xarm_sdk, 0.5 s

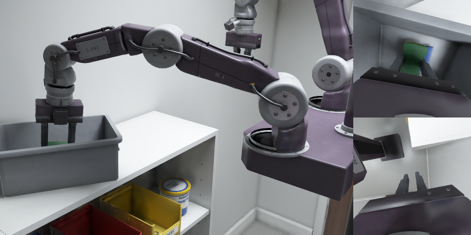R 378 -192 183, 0 0 -100, 100 6 0, 22. L 543 454 56, 10 6 -99, -50 -86 -10, 51. Camera -267 994 499, 58 -74 -34, -78 -62 3
right.set_servo_cartesian([378.2, -192.5, 183.4, 179.8, -0.1, 93.6])
right.set_gripper_position(173)
left.set_servo_cartesian([542.8, 453.6, 56.2, -174.0, -2.9, -30.6])
left.set_gripper_position(394)

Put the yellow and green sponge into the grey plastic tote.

right.set_servo_cartesian([378.2, -193.1, 183.2, 179.9, -0.2, 93.6])
left.set_servo_cartesian([543.1, 452.9, 47.9, -173.8, -3.0, -30.6])
left.set_gripper_position(376)
